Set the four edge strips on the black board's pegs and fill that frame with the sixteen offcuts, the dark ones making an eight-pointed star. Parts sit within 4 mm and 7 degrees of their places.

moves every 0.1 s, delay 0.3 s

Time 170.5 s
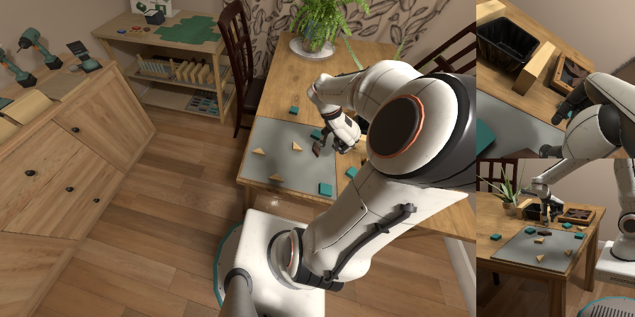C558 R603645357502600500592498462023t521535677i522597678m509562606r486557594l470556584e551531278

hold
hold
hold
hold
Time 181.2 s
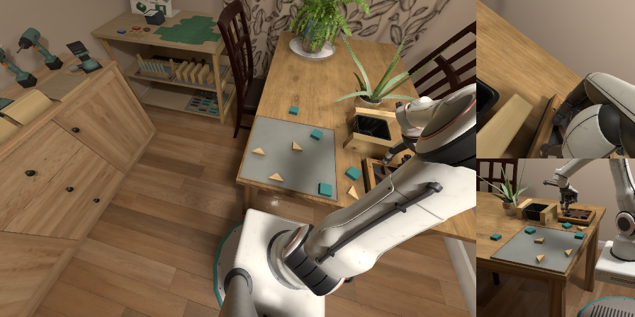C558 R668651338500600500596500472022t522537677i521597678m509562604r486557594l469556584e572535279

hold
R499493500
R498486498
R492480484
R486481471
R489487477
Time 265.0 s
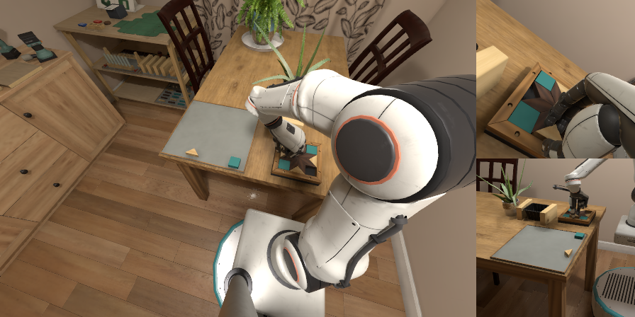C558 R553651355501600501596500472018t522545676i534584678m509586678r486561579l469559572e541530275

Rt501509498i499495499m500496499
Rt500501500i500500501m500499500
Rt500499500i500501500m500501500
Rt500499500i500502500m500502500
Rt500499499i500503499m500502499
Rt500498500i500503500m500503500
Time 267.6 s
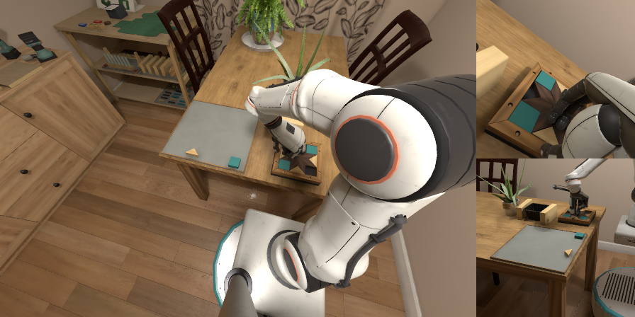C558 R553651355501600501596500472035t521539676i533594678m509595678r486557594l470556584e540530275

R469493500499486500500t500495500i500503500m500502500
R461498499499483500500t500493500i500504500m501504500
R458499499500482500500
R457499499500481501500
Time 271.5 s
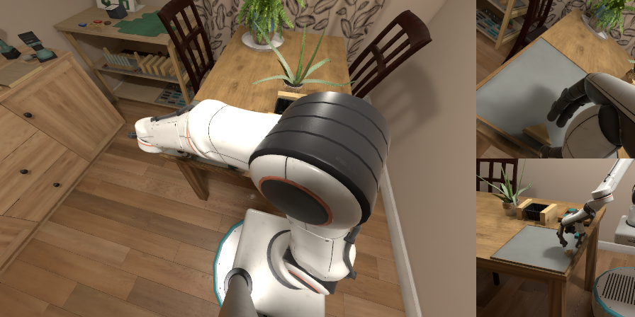C558 R449649357501600500526500596043t521534676i533598678m509599678r486557594l470556584e519533272

R500511501
R501509499
R501508499
hold
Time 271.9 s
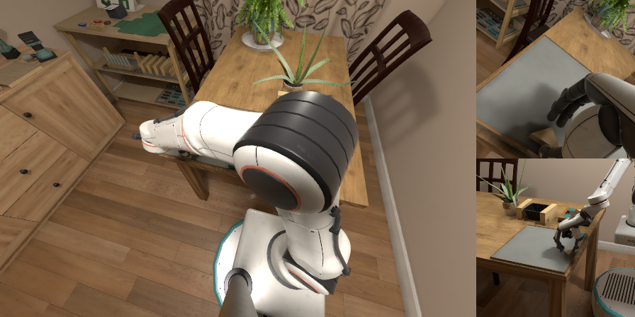C558 R448655360500600500526500596043t521534676i533598678m509599678r486557594l470556584e515536275

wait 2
Rt500502501i500497500m500497500
Rt500505501i500495500m500495500
Rt500505500i500495500m500495500
R501501500t500507500i500495500m500495500
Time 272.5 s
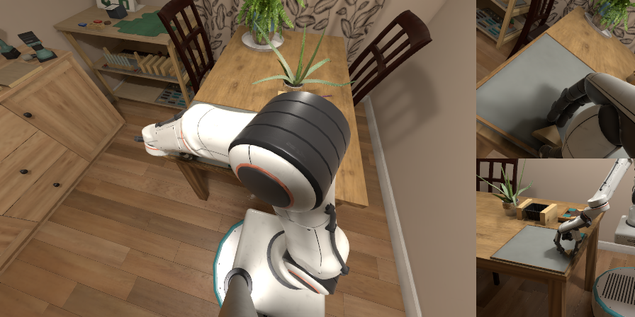C558 R448658360500600500526500596043t521534676i533598678m509599678r486557594l470556584e514536276

Rt500507499i500495500m500495500
Ri500495500m500495500
Rt500506500i500495500m500495500
Ri500495500m500495500
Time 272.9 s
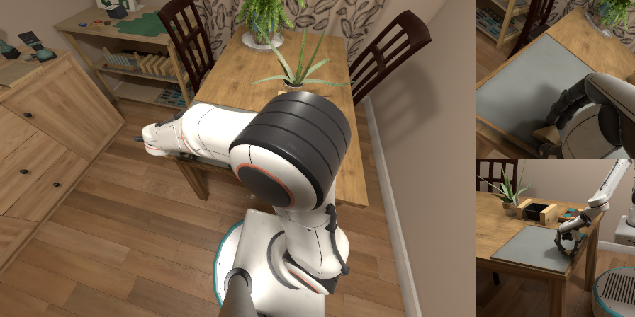C558 R448658360500600500526500596034t521537677i533592678m509593678r486557594l470556584e514536276

R501498499t500499500i500495500m500495500
R501493499t501505498i500498499m500498499r500500499
R500487499t501513496i499496498m499497497r500500496l500501497
R500478500t502520494i499494497m499494496l501500496
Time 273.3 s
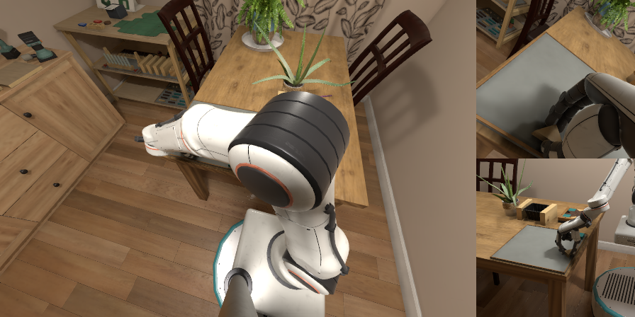C558 R448658360500600500526500596023t521543677i534587678m509587678r486557594l470556584e514536276

R500473500t502519495i499492497m499493497r500500496l501501496
R501480500t502517495i498491497r500500496l501501496
Rr500500496
Ri498490497r500501496l500501497
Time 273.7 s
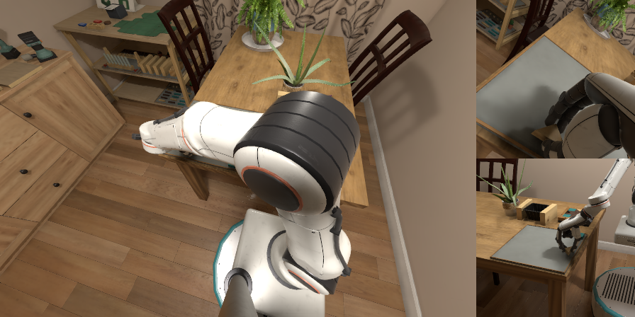C558 R448655360500600500526500596020t521545676i534586678m509586677r486557592l470556582e516535274

Rr500501496l500501497
R501499500
R505496500500504500500t501515496r500501496l500501497
R510492500500509500500
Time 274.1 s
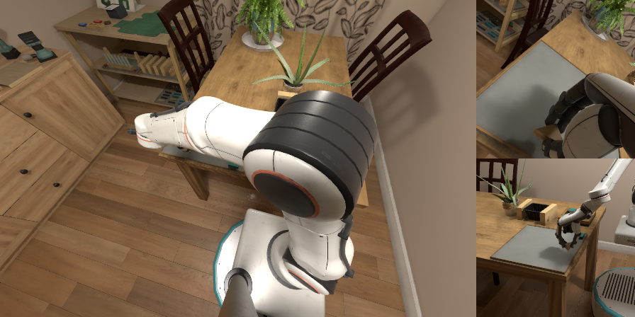C558 R448648360500600500526500596018t522546676i534586678m508585677r486557586l470557577e518534273

R517492500500513500500
R524494501500516500500r499502498l500501499
R527496501500518500500
R527498502500519499500
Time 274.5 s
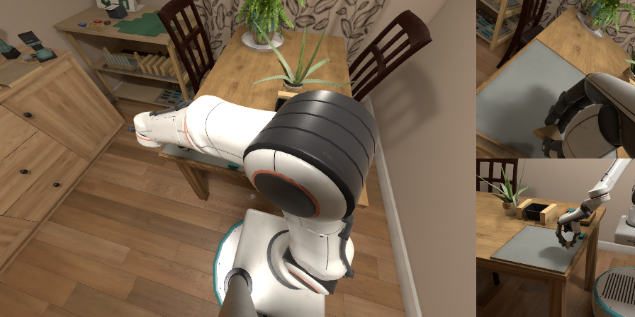C558 R449647360500600500530500595018t521546676i534586678m508585677r486558582l469559574e518534273

R527499502499519499500
R527499502499519499500
R527499502500519499500
R528500502500519499500
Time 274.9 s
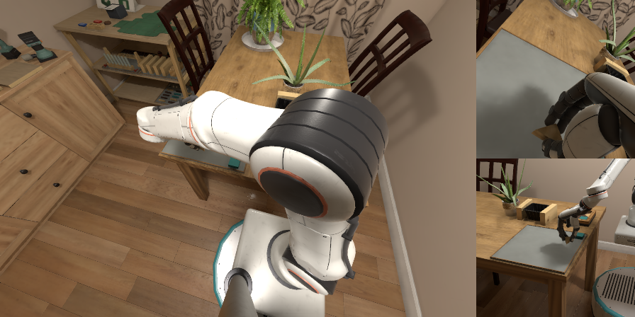C558 R460645361499600501556500583018t521546676i534586678m508585677r486560580l469560572e519534274

R528501501499519499500
R528500501499519499500
R527500501500519499500
R528499501500519499500
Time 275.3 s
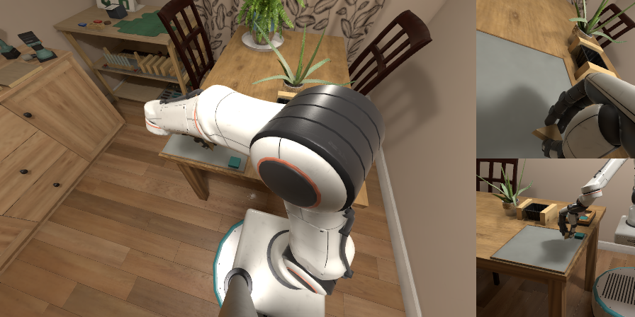C558 R470645362500600501575500567018t521546676i534586678m508585677r486560580l469560572e520534276

R529499501500519500500
R529499501500519500500
R528500501500519499500
R528500501499519499500
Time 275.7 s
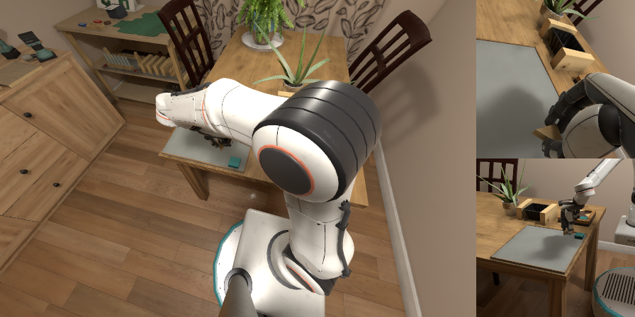C558 R482645362500600500590500543018t521546676i534586678m508585677r486560580l469560572e521535278

R528499501499519499500
R529499501500519499500
R527499502500518500500
R527499502500519500500
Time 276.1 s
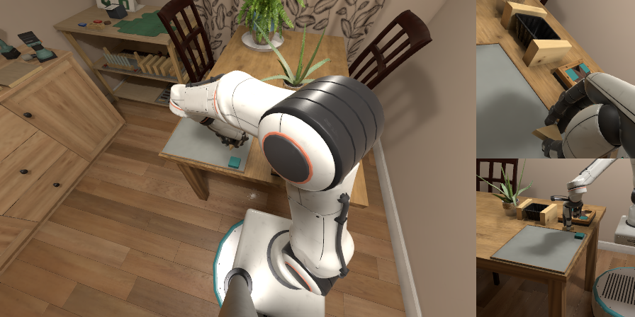C558 R494645363500600501599500515018t521546676i534586678m508585677r486560580l469560572e522535282

R527499501499519499500
R528499501499519499500
R527499502500519500500
R528500501500519500500
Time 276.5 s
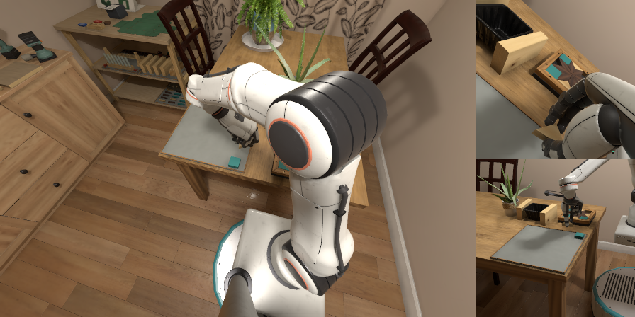C558 R507645363499600500598501483018t521546676i534586678m508585677r486560580l469560572e525536285

R527500501500518499500
R527500501500518499500
R527500500500519500500t500516495i498490497m501494498r500501499
R528500500500519501500
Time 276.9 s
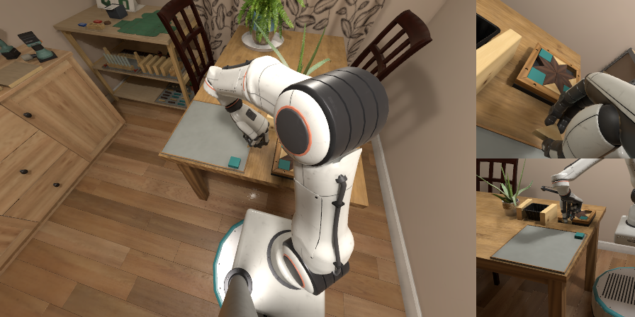C558 R517645364499600500591501458018t521546676i534586678m508585677r486560580l469560572e528537290

R528499501501519501500
R527499501501518501500
R527500500501518500500
R527500500502518501500
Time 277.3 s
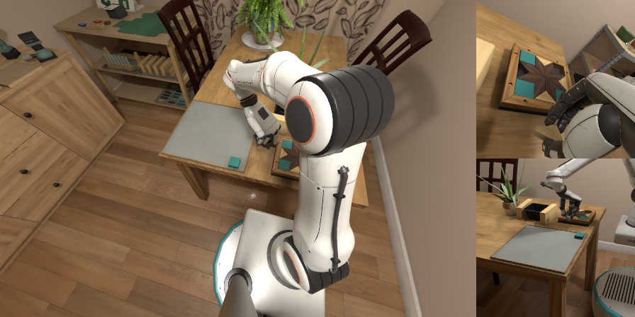C558 R531645365499600500573501431018t521546676i534586678m509586677r486560579l469560572e533538294

R528500500502518501500
R528499499502518501500
R527499499503518501500
R527499500503519500500
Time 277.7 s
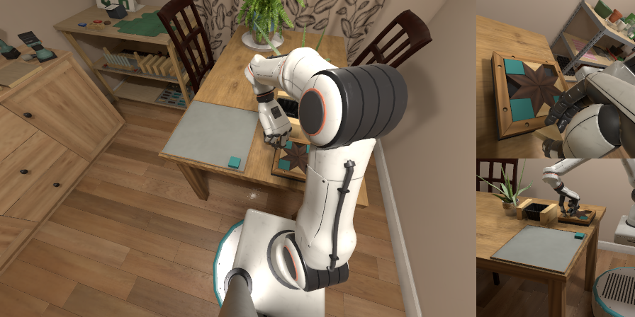C558 R542645365498600503551503414018t520546676i534586678m509586677r486561579l469560572e539539296

R527499500502519500500
R527498501502519501500
R527499500503518501500t502516496i497489497
R527500500502518500500
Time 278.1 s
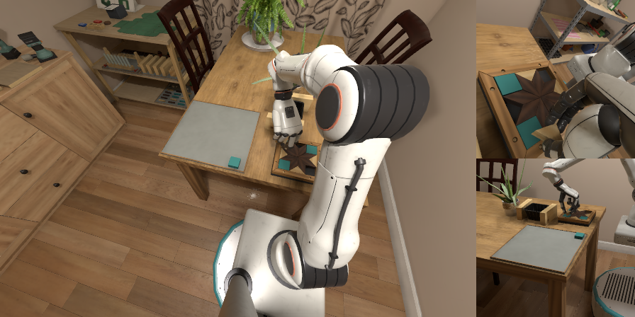C558 R554645366498600507525507403018t520546676i534586678m509586677r486561579l469560572e545539297

R526500500501518500500
R525502501501517500500
R517505500501512499500
R510507500501508499500
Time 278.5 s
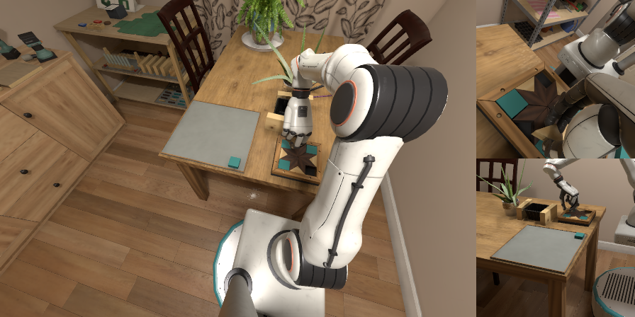C558 R565645367500599510497510401018t520546676i534586678m509586677r486561579l469560572e551539298

R505505499501504500500
R502501499
hold
hold
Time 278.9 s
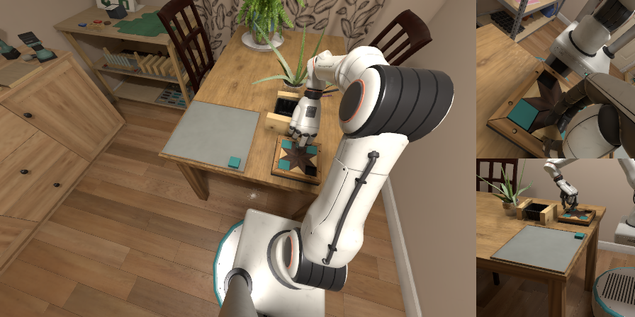C558 R573647367503599511477511403018t521546676i533586678m509586677r486561579l469560572e556541300

hold
hold
R500499499500501500500
R499499498
hold
